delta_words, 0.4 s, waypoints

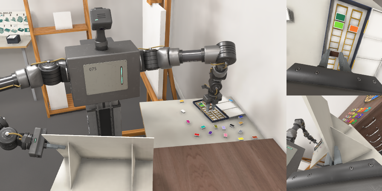R -332 732 826, 96 27 11, -4 50 -87, 3. L 439 952 1431, 2 98 17, 94 -8 33, 29. Base. Camera 1798, 0 51 86, 100 0 0

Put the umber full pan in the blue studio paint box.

R up 1 near 1 tipright 1 close 3 L left 2 down 7 away 1 ccw 1 close 5 B500500500
